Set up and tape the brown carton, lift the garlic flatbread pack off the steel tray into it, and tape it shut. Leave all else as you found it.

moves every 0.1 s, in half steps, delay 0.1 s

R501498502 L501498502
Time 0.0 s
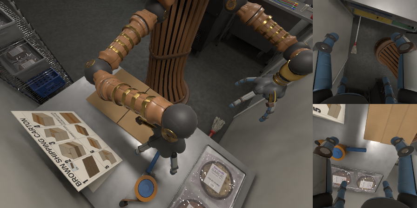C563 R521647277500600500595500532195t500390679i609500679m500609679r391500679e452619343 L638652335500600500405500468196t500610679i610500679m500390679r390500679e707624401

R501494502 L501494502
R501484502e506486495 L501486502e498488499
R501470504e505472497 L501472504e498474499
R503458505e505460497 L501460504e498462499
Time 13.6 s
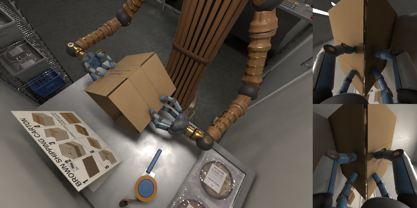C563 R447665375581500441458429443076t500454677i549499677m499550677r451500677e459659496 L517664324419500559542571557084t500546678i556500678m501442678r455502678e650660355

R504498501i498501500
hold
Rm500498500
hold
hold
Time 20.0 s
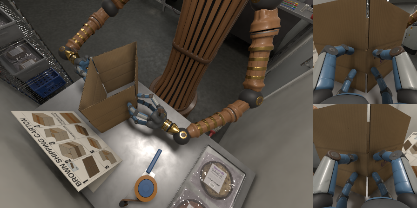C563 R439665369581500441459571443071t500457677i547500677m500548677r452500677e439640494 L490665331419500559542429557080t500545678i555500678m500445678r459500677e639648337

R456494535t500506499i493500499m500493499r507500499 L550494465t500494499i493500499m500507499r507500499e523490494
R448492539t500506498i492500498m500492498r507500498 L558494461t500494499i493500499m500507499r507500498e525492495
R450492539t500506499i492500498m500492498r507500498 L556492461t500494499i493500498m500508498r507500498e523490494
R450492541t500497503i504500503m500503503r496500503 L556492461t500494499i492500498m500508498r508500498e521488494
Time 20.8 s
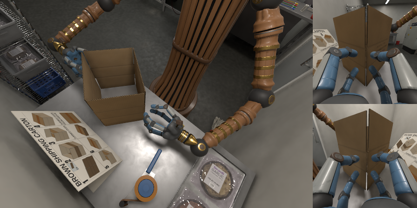C563 R420663382581500441458571443052t500466679i538500679m500538679r462500679e434634495 L509663317419500559542429557060t500535679i543500679m500456679r466500678e649644336

R504498501t500504500i495500500m500494500r505500500 L504498501t500496500i488500500m500512500r504500500
Rt500503499i496500498m500495498r504500498 Lt500496498i495500498m500505498r506500498
Rt500507497i490500495m500487495r510500495 Lt500490496i491500495m500510495r513500494
Rt500501500i497500499m500497499r503500499 Lt500499500i497500500m500503500r501500500
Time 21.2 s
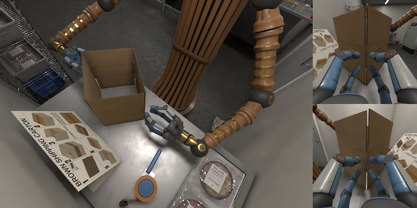C563 R420663382581500441459571443039t500471678i530500678m500530678r470500678e434634495 L509663317419500559542429557042t500529678i532500678m500467678r471500678e649644336

R504498499t500504499i493500498m500494498r507500498 L504498499t500499500i495500499m500505499r503500499
Rt500506497i491500496m500492496r510500496 Lt500497498i491500497m500509497r506500497
Rt500497501i504500502m500505502r496500502 Lt500503501i501500501m500500501r496500502
hold
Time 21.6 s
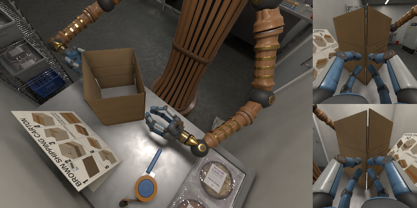C563 R420663382581500441459571443024t500477676i520500674m500520675r480500674e434634495 L509663317419500559542429557030t500525676i524500675m500475675r478500675e649644336

Rt500494503
R500486508501502511500t500493501i510500502m500509502r490500502 L502486492483502501500t500508501i509500501m500491501r490500501
R495462522501502532500t500489501i513500501m500512501r487500501 L504462474453508502500t500512501i513500501m500487501r487500501
R500448535500500546500t500484500i517500500m500516500r484500500 L501446463434514505500t500516500i517500501m500483501r483500500e493422435
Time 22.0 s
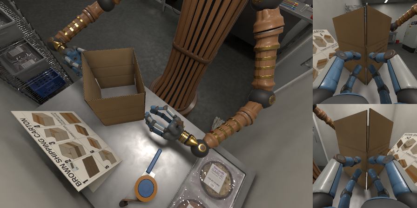C563 R420662383580505441454568443044t500468679i532500679m500532679r468500679e433632501 L509662315420506560543436563045t500533679i532500678m500468678r468500679e649639332

R512446543502498549500t500482500i518500500m500518500r482500500 L491444462429518505500t500517500i519500501m500481501r482500500e482412430
R521446546502498549500t500482500i519500500m500519500r481500500 L483448461431522506500t500518500i519500500m500481500r481500500e469410432
R522448544502496549500t500482500i519500500m500519500r481500500 L479448458432524504500t500518500i519500500m500481500r481500500e459408435
R523450542504494549500t500483500i519500500m500519500r481500500 L479448458434528503500t500518500i519500500m500481500r481500500e453406442
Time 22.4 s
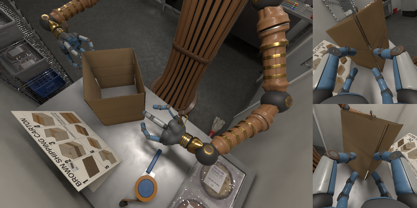C563 R422651392573535442432547443087t500446679i553500679m500552679r447500679e432621520 L506651306429535561557478579089t500555679i554500679m500446679r446500679e645620317

R524448543504492549500t500483500i519500500m500519500r481500500e490428560 L479450460436534503500t500518500i519500500m500481500r481500500e445404448
R527448542504488547500t500482500i519500500m500519500r481500500 L478450462438538504500t500518500i519500500m500481500r481500500e436406455
R531450537507488546500t500483500i518500500m500518500r482500500 L477452466441540501500t500516500i517500500m500483500r483500500e428406461
R535452528509486545500 L471454472444544499500e418408468
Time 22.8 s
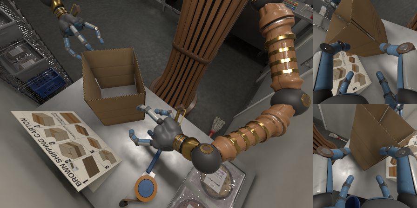C563 R427641402558563448423521439132t500424679i576500679m500575679r424500679e431604534 L502641297443562554577516562134t500578679i576500679m500424679r424500679e632599307

R542454519509484545500 L462456482447548496500i506500499e405408477
R549458511509482545500 L454460492451552495500e395412487
R553462506512482543500 L451462497454554494500
R556462502514482542500 L448462499456556493500
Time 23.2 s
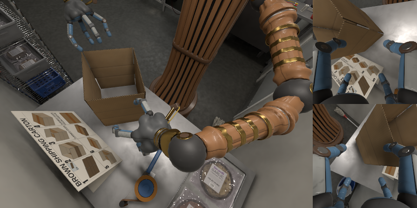C563 R435633406537583459428499431149t500416679i585500679m500584679r416500679e427585536 L493632292464582544593531518149t500585679i585500679m500416679r416500679e611580304

R558460503515480540500 L449464501459558490500
R558462503517478539500 L449466501462560488500
R558464503519478539500e470396434 L449466501462562486500e373432538
R546470501513484531500e479416439 L464474501472546487500e405446538
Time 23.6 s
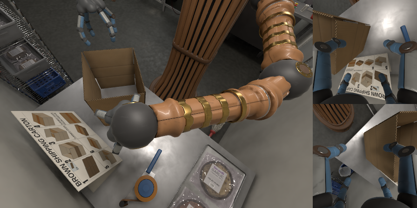C563 R446625407513596475442487420149t500416679i585500679m500584679r415500679e420563525 L481625291487595528591522465150t500585679i585500679m500416679r416500679e585565310

R522484503e492464466 L487486502487520494500
R508496500502498501500
hold
R504498501
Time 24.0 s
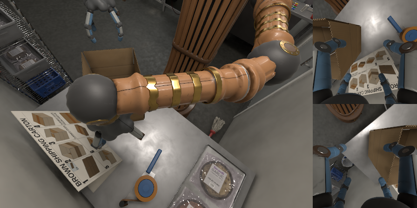C563 R450623407505598480448485416149t500416679i585500679m500584679r415500679e419558522 L478622291495598520585515449150t500585679i585500679m500416679r416500679e580561312

hold
hold
L503500503
hold
